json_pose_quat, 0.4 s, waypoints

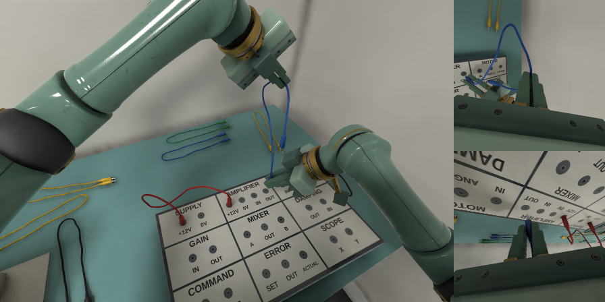R 483 -158 114, 34 50 -79, -83 56 0, 11. L 563 -164 341, 28 -68 -68, 3 -70 71, 2. Base. Head -7 45. Camera 200 -10 525, 70 -9 -71, -12 -99 0
{"right": {"position": [0.483, -0.158, 0.114], "rotation": [0.283, -0.443, 0.837, 0.150], "gripper": 0.011}, "left": {"position": [0.563, -0.164, 0.341], "rotation": [0.379, 0.914, 0.067, 0.128], "gripper": 0.002}, "base": [0.000, 0.000, 0.000], "head": [-0.123, 0.793]}

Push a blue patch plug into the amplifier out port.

{"right": {"position": [0.486, -0.157, 0.102], "gripper": 0.000}, "left": {"gripper": 0.000}}
